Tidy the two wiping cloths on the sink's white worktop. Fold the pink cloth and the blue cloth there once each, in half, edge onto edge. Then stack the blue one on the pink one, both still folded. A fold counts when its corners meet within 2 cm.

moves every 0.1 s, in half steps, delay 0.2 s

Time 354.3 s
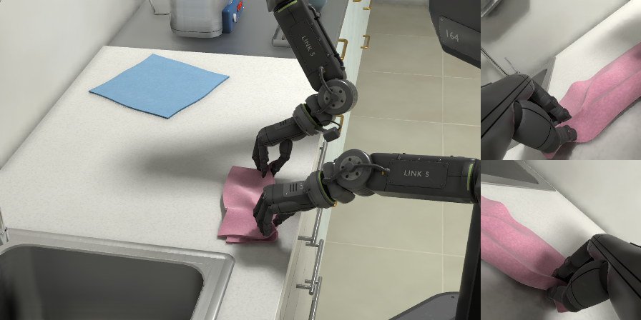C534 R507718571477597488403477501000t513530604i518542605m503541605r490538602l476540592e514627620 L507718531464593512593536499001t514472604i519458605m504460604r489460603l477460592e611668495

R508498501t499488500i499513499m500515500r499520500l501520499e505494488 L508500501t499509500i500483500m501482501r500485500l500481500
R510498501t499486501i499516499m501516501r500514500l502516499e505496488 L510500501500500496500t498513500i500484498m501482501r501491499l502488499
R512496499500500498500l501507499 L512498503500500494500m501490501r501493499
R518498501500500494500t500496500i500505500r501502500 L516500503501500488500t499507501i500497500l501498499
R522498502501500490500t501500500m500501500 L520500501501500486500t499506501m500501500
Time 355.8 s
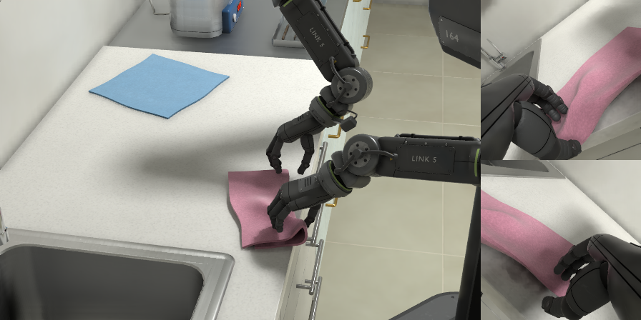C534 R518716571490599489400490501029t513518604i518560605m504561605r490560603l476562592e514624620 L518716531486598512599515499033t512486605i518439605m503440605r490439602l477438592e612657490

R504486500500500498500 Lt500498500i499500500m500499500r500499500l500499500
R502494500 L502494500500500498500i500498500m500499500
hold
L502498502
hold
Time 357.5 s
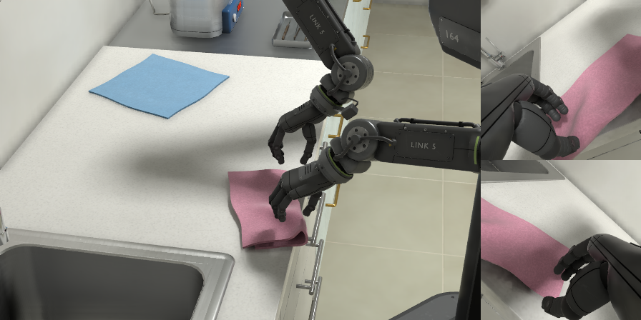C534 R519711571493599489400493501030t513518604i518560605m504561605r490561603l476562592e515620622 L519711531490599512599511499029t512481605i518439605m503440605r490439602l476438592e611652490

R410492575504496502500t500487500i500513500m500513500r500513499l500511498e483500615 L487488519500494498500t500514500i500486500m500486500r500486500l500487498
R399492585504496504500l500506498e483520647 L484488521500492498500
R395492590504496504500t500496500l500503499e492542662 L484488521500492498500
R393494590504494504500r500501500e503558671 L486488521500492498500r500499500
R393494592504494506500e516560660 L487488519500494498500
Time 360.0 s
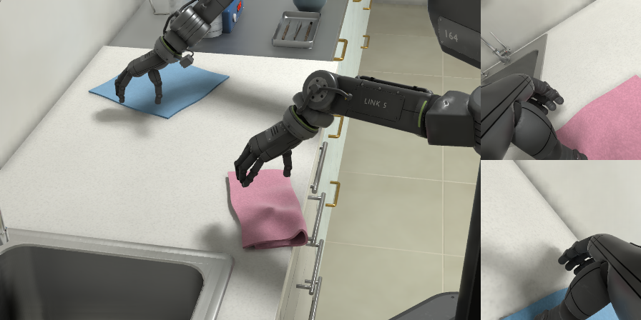C534 R436715640484599498402484487066t512500605i518579605m504579605r490579602l477579590e521639682 L506702546495599511598503518066t512500605i518421605m503421605r490421602l476420590e594650501

hold
hold
R504496496 L504498498
R506496496 L504498496
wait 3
R504510498
R504522498
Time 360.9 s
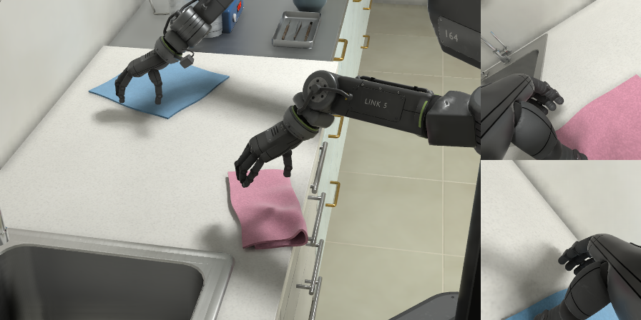C534 R436715639484599498402484487066t512500605i518579605m504579605r490579602l477579590e521639682 L506702546495599511598503518066t512500605i518421605m503421605r490421602l476420590e594650501

R504526498
R504522498
R504514500
hold
hold
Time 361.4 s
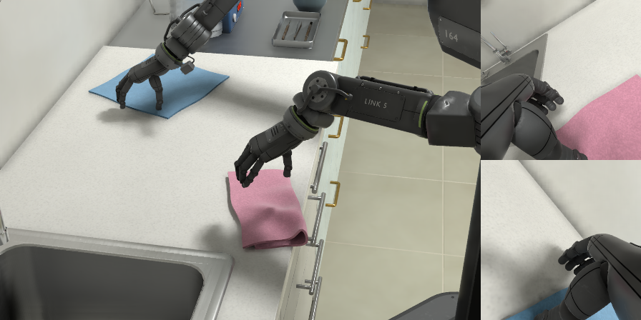C534 R437719639484599498402484487066t512500605i518579605m504579605r490579602l477579590e520641681 L506702546495599511598503518066t512500605i518421605m503421605r490421602l476420590e594650501

L504498500
R502500500
hold
R504500496502498502500
R517500483502496502500
R535502466502492502500
R556502448500490500500
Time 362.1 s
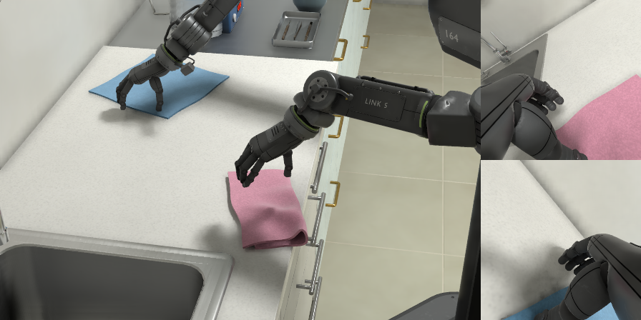C534 R437719639485599498402484487066t513500605i518579605m504579605r490579602l477579590e520641681 L506702546495599511598503518066t512500605i518421605m503421605r490421602l476420590e594650501

R573502433500486500500t502499500
R584504426500486500500t503499500
R588504420500484502500t504498500
R592504423500484502500
R594504425500484500500t505497500
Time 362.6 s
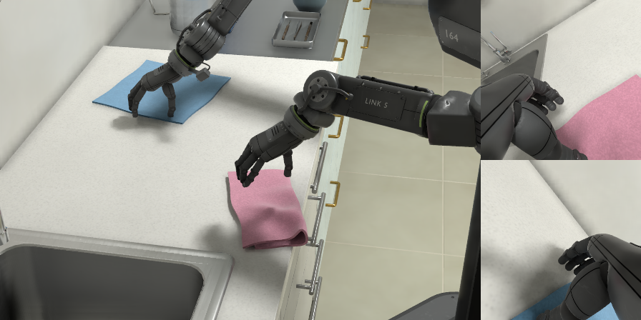C534 R446719630484599498403484481065t510501605i518579605m504579605r490579602l477579590e521641683 L506702546494599511598503518066t512500605i518421605m503421605r490421602l476420590e594650501

R596506427500484500500
R598506429498484500500
R599504431498484500500t505496499
R601504433498484500500
R603506436498484500500t506495500
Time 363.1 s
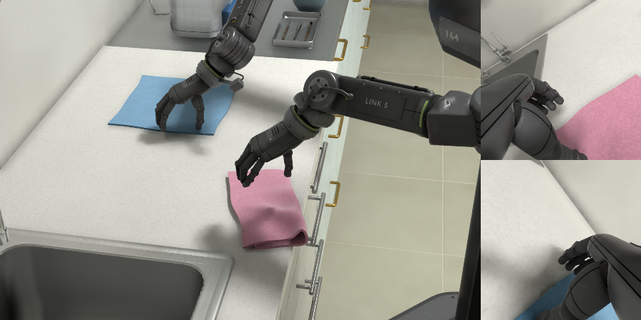C534 R463719616484599497406484470064t511502605i518579605m504579605r490579602l477579590e522643684 L506702546495599511598503518066t512500605i518421605m503421605r490421602l476420590e594650501

R605506438498484500500
R607504442500484500500
R608506444500484500500
R610506446500484502500t505497500
R610506448498484502500
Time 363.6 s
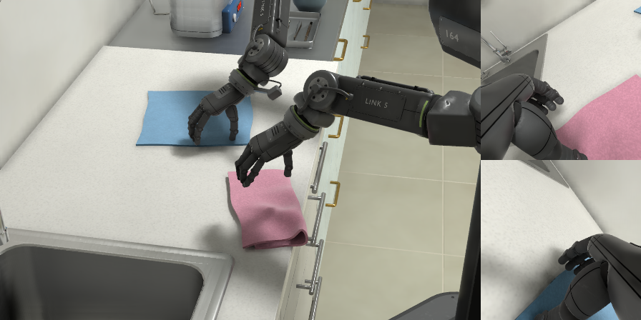C534 R482719604486599495409485461066t512500604i518579605m504579605r490579602l477579590e521645682 L506702546495599511598503518066t512500605i518421605m503421605r490421602l476420590e594650501

R608506452498484502500
R603506458498486500500
R591506465498488500500
R574506471498490500500
R552504482t506496499
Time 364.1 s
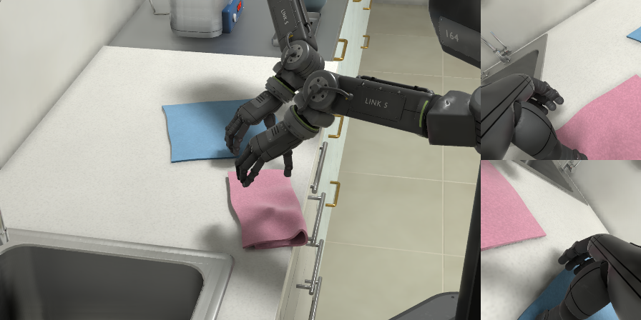C534 R501719594486599493414484452066t512500605i518579605m504579605r490579602l477579590e519648677 L506702546495599511598503518066t512500605i518421605m503421605r490421602l476420590e594650501

hold
hold
hold
R506504498500500502500t504498500
R504504498
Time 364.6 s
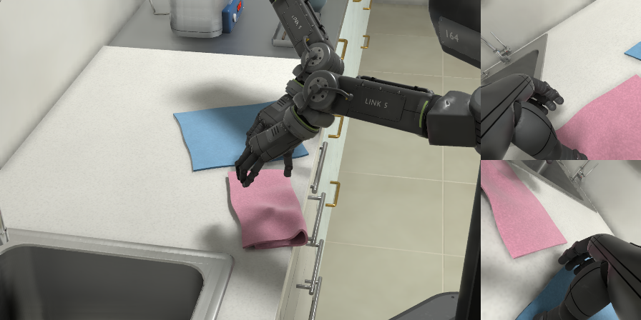C534 R511719590487599492416485448067t514499604i518579605m504579605r490579602l477579590e518651674 L506702546495599511598503518066t512500605i518421605m503421605r490421602l476420590e594650501

hold
Rt503498500 L498502498
L477512490494502504500
Rt502499500 L451524480489502509500e474508528
Rt502499501 L424544470483504515500
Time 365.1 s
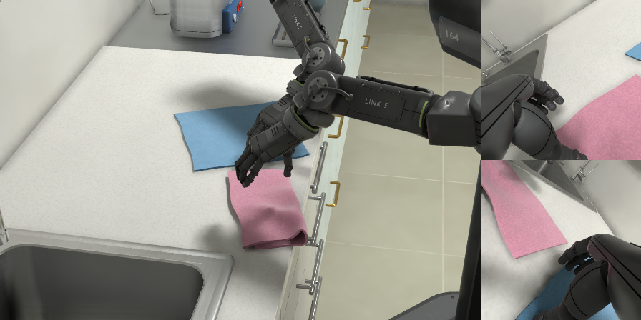C534 R511719590487599493416485448067t514499604i518579605m504579605r490579602l477579590e518651674 L506702546494599511598504518066t512500605i518421605m503421605r490421602l476420590e594650501

L408558463479504516500
L414564466481504515500
Rt502499500 L432560473485504513500
L457548483
Rt501499500 L479536490
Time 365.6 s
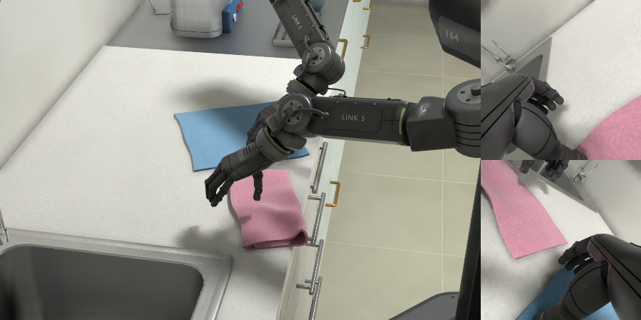C534 R511719590487599493416485448067t514499605i518579605m504579605r490579602l477579590e518651674 L491712540487599501598513514066t512500605i518421605m503421605r490421602l476420590e587654510

L492526493
L500518498498500502500
hold
Rt501499499 L502506500
hold
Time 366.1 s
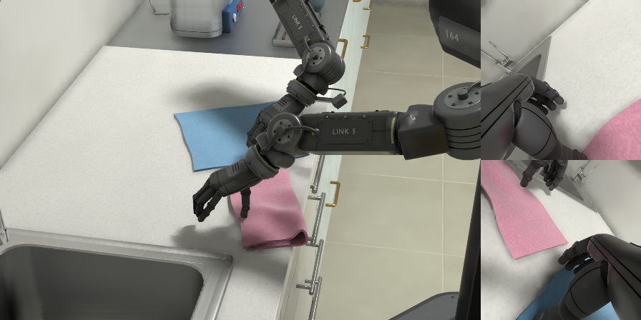C534 R511719590487599493416485448066t513500605i518579605m504579605r490579602l477579590e518651674 L487718538484599498598516513066t512500605i518421605m503421605r490421602l476420590e585658515

Rt500499499
hold
Lt501500500
hold
L498502500
Rt500500501 L494502500
L488502501
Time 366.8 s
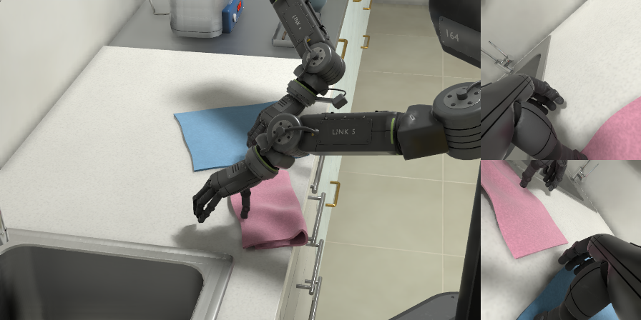C534 R511719590487599492416485448067t513499604i518579605m504579605r490579602l477579590e518651674 L487718538484599498598516513066t512500605i518421605m503421605r490421602l476420590e585658516

L484502501
L486502501t501498500
Lt501497500
Lt501496500
hold
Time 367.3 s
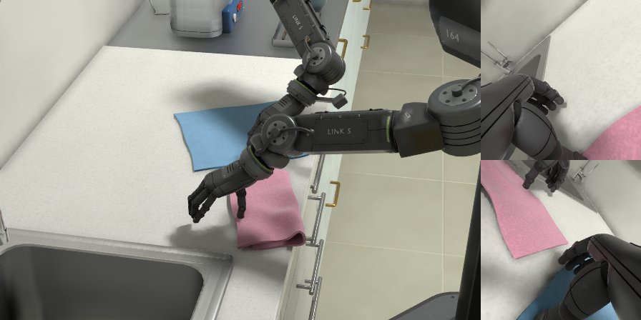C534 R511719590487599493416485448066t513500605i518579605m504579605r490579602l477579590e518651674 L484718538485599498598516513068t512502604i518421605m503421605r490421602l476420590e583658518

hold
Lt501497501
Rt499500499 L500500500
L492502501
L482504503502498502500
L469504506
L463502507
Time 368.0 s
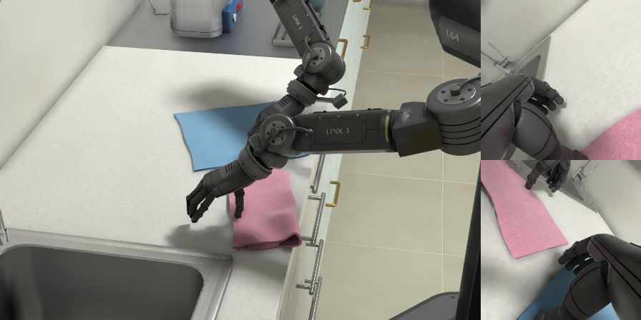C534 R511719590487599493416485448066t513500604i518579605m504579605r490579602l477579590e518651674 L484718538484599498598516513066t513500604i518421605m503421605r490421602l476420590e582658519

Rt500500501 L462502505500500502500
L465502505
Lt501495500
hold
L496502500
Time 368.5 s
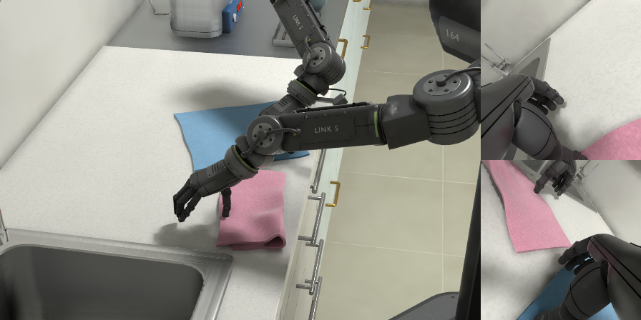C534 R511719590487599492416485448066t513500604i518579605m504579605r490579602l477579590e518651674 L477718539485599498598515513067t512501604i518421605m503421605r490421602l476420590e578659528

Lt501497501
Rt499500500
hold
hold
L502482500502502500500t501498500
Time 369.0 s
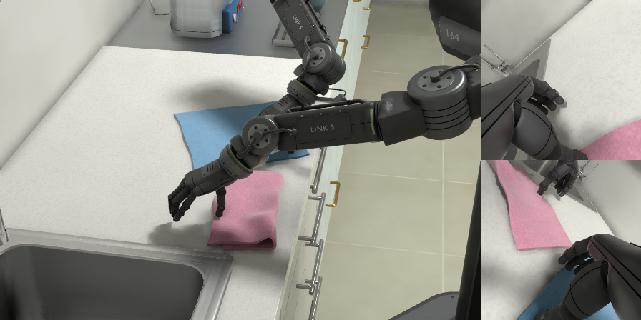C534 R511719590487599492416485448066t513500605i518579605m504579605r490579602l477579590e518651674 L476718540484599498598516513065t513499605i518421605m503421605r490421602l476420590e577659531

L506462496504506496500
L529444482509514491500
L561434466511522483500t500501500
L594448451516528477500t499502500
L613468440518532475500t499502500
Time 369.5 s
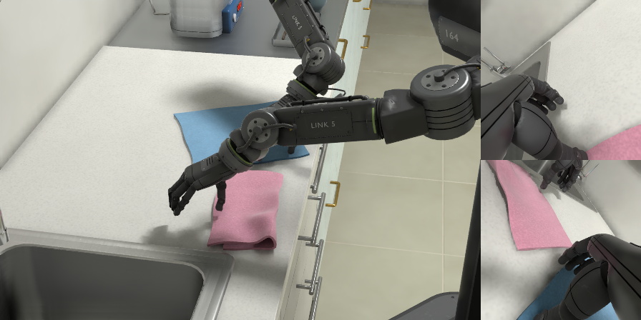C534 R511719590487599492416485448067t513499605i518579605m504579605r490579602l477579590e518651674 L477714539487599501599513510063t513497605i518421605m503421605r490421602l476420590e578657528

L617500441516528479500t499502500e576500395
Rt499501500 L610524450511520485500
L591542465
L572550477505506492500
L557544488
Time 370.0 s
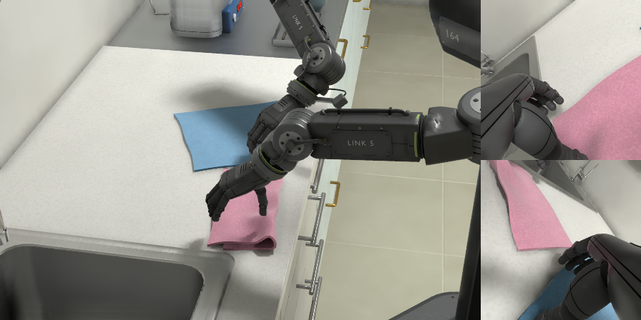C534 R511719590487599493416485448066t512500605i518579605m504579605r490579602l477579590e518651674 L497711528500599510600500494066t512500605i518421605m503421605r490421602l476420590e591655506

L549534494
L544522495
L544512495
L544504497
L544502497
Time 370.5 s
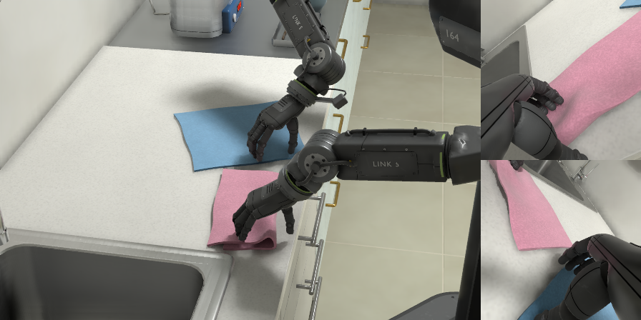C534 R511719590487599493416485448066t512500604i518579605m504579605r490579602l477579590e518651674 L507718526503599512600498492066t512500605i518421605m503421605r490421602l476420590e599658499

L544502497500500500500
Rt500501500 L544502497
L542502499m500501501
L538500499
L532490498
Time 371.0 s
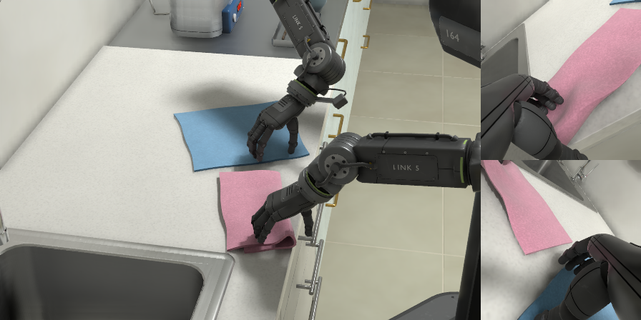C534 R511719590487599493416485448066t512500604i518579605m504579605r490579602l477579590e518651674 L516719525503599511600498492067t512500605i518421605m503421605r490421602l476420590e606659494

L524476502m500502500e515482485
L521456508
L519444515
L515452515
Lm500499500
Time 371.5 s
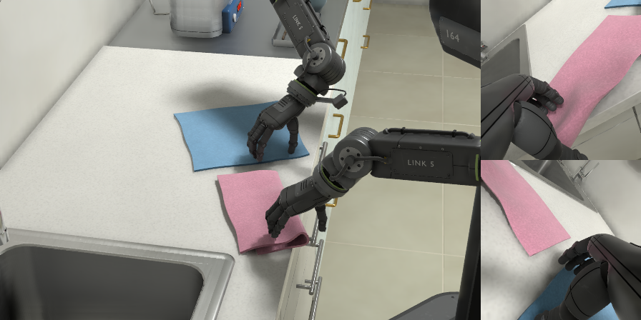C534 R511719590487599493416485448066t512500604i518579605m504579605r490579602l477579590e518651674 L521715526503599512600498492066t512500605i518421605m503422606r490421602l476420590e611657491

L506486504
hold
hold
hold
hold
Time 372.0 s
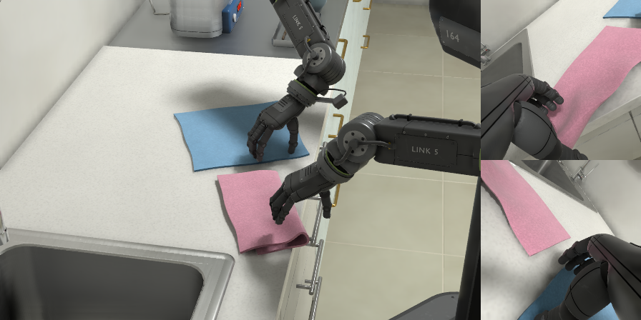C534 R511719590487599493416485448066t512500604i518579605m504579605r490579602l477579590e518651674 L523710527503599512600498492066t512500605i518421605m503421606r490421602l476420590e612654489

hold
L500500502
hold
Rt500501501
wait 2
Rt500502500
hold
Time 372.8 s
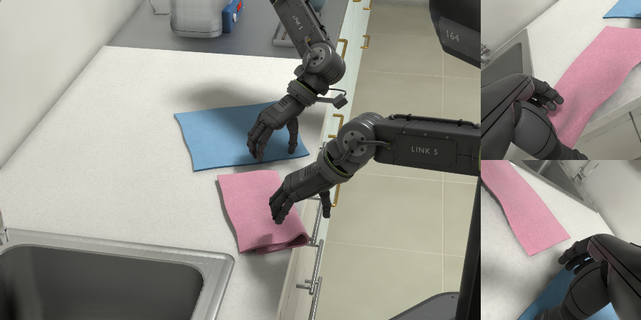C534 R511719590487599493416485448066t513500605i518579605m504579605r490579602l477579590e518651674 L522710527503599512600498492066t512500605i518421605m503421606r490421602l476420590e612654489

hold
L478494502495494508500
L454490505491490517500
L425488506484484527500
L407490509480480531500
L395498508482478527500
L387510508489476517500
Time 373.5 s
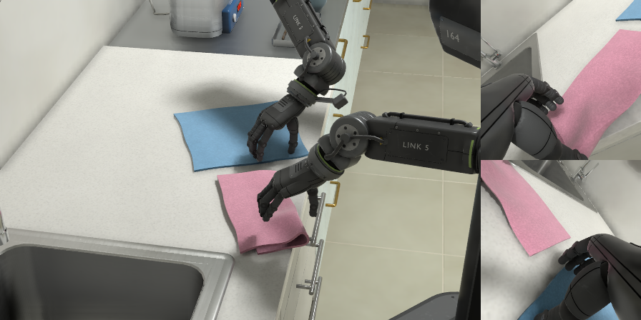C534 R511719590487599493416485448066t512500605i518579605m504579605r490579602l477579590e518651674 L515709527494600507600506497066t512500605i518421605m503421606r490421602l476420590e609655491

L389524506493478510500e412518580
L395534506498480506500e415516586
L415542506498486504500
L439544505
Rt500502500 L466538503
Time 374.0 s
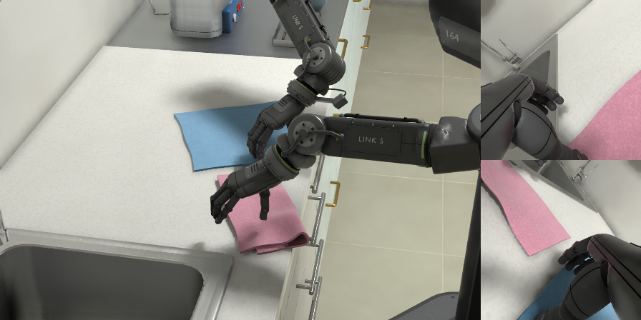C534 R511719590487599493416485448066t513500604i518579605m504579605r490579602l477579590e518651674 L493712529485599499598515510066t512500605i518421605m503421606r490421602l476420590e594659504

L484528501
L494516500
hold
hold
Lt500499500
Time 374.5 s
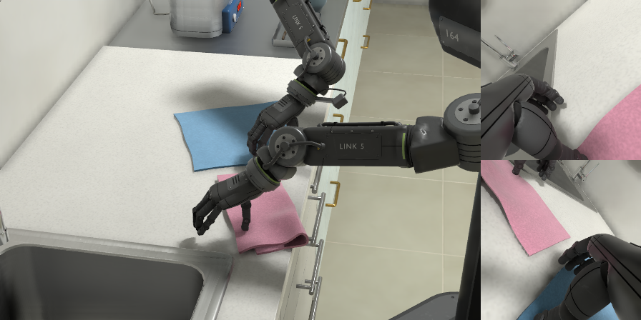C534 R511719590487599493416485448066t513500604i518579605m504579605r490579602l477579590e518651674 L487718529484599498598516513067t512501605i518421605m503421606r490421602l476420590e588662513

hold
Lt500498500
hold
L496504502
L488504505t501497500
Rt499501501 L475504508
L463504509
L453504513
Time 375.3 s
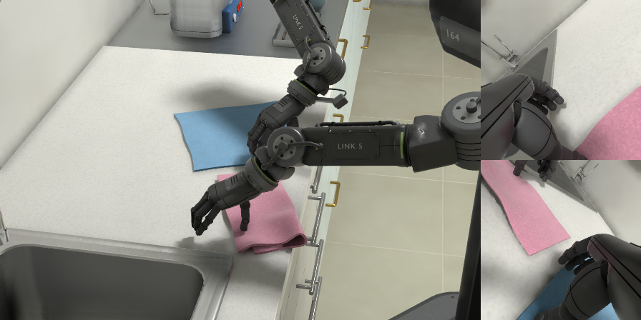C534 R511719590487599493416485448066t513500604i518579605m504579605r490579602l477579590e518651674 L486718529484599498598516513067t512501604i518421605m503421606r490421602l476420590e587662514

L447502514
L451502514t502496500
L457502511
L473504508t502496501
hold
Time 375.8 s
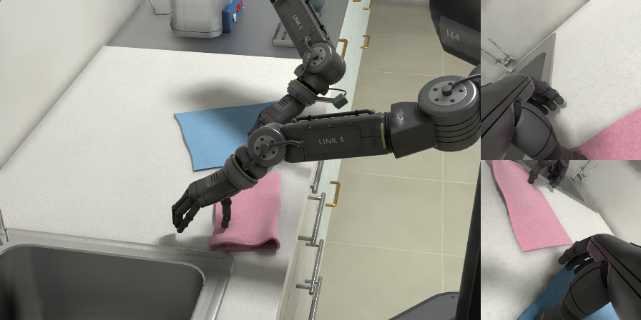C534 R511719590487599493416485448066t513500605i518579605m504579605r490579602l477579590e518651674 L477718532485599498598515513066t512500604i518421605m503421606r490421602l476420590e580661526

L496502502
Rt499501499
hold
hold
L502480500500502500500t501495500i500503500m500502500r500503500l501502501
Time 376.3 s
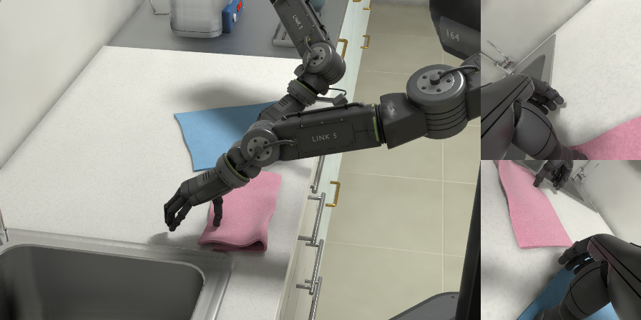C534 R511719590487599493416485448066t513500605i518579605m504579605r490579602l477579590e518651674 L474718533485599498598515513066t512500604i518421605m503421606r490421602l476420590e576660534

L504464498502506498500t500494500i500505500m500505500r500505500l501504502
L519454489506514494500i500505500r500505500l500504502
L540456479509522491500t500497500i500504500m500505500r500504500l500504501
L569464467511528489500t500492500i500504500m500502499r500506500l500506501
Rt498501501 L591474459513530487500t500499500i500501500m500502500r500501500l500501500
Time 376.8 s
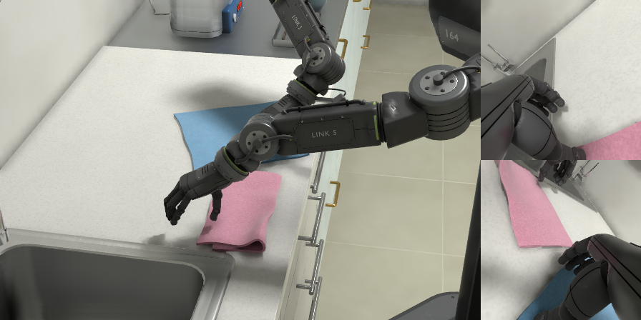C534 R511719590487599492416485448066t513500604i518579605m504579605r490579602l477579590e518651674 L475714532486599500599514509056t513495604i518426605m503426606r490426602l477424591e577659531

L606484454513528487500l499497499
L608496454511526487500
Rt499502500 L595508461511522489500l499495499e568506423
L576518470509518491500e552510448
L552530480507512492500
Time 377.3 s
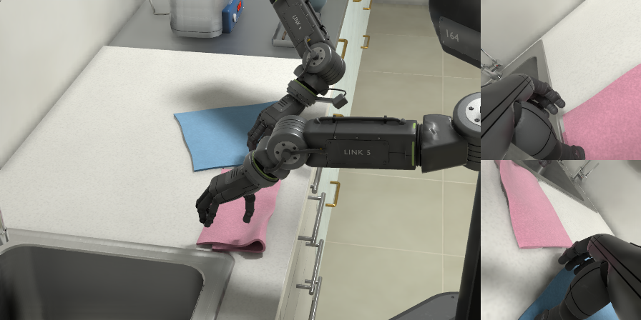C534 R511719590487599493416485448066t512500605i518579605m504579605r490579602l477579590e518651674 L492710524495600508600506492052t513493604i518428605m503428606r490428602l477429593e589659510

L531542488l500498499
L514544495
L506538498
L504524500
hold
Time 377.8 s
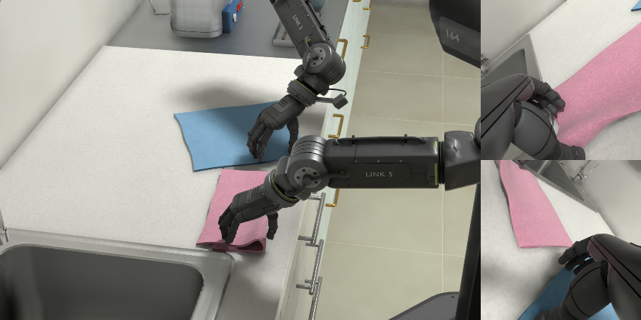C534 R511719590487599493416485448066t512500604i518579605m504579605r490579602l477579590e518651674 L500717521499599512599503486052t513493604i518428605m503428606r490427602l477427592e597662503

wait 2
Rt500501501
hold
Lt500497500i500503500m500503500r500503500l499500499
L502498502t500495500i500505500m500505500r500505500l499502499
L500494502500502498500t500495500i500505500m500505500r500505500
L500494504t500495500i500505500m500505500r500505500
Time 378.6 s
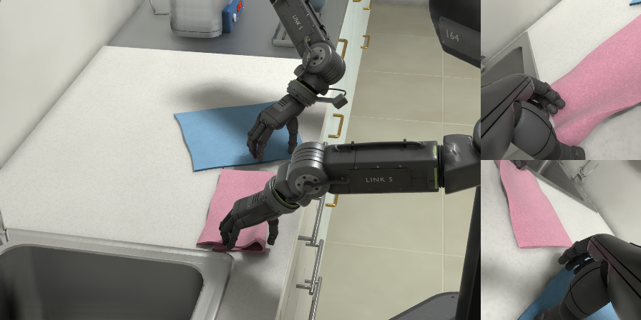C534 R511719590487599493416485448066t513500605i518579605m504579605r490579602l477579590e518651674 L500719521499599512599502486052t513493604i518429605m503428605r490428602l477428593e597664504

Lt500496500i500505500m500505500r500505500l500503500
Rt500501499 L498498504t500496500i500505500m500505500r500505500l500506500
Lt500496500i500505500m500505500r500505500
Lt500496500i500505500m500505500r500505500l500504500
L500498502t500496500i500505500m500506500r500505500l500505500
